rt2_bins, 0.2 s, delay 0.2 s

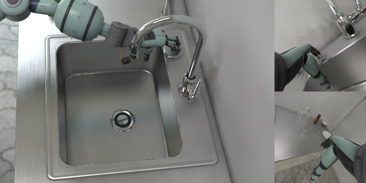R 542 8 1151, 0 0 -100, 100 0 0, 96, tips 15 -12 123, 21 106 124, 4 106 125, -13 107 122. L 540 832 917, 15 37 -92, -59 -71 -38, 96, tips 15 12 123, 24 -106 124, 6 -106 125, -10 -40 66. Camera 945 22 2036, -28 47 -84, 79 61 8

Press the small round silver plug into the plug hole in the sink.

0 128 128 128 128 128 128 0 128 128 128 128 128 128 128 128 128 128 128 128 129 129 131 128 128 128 0 128 128 128 128 128 128 128 128 128 128 128 128
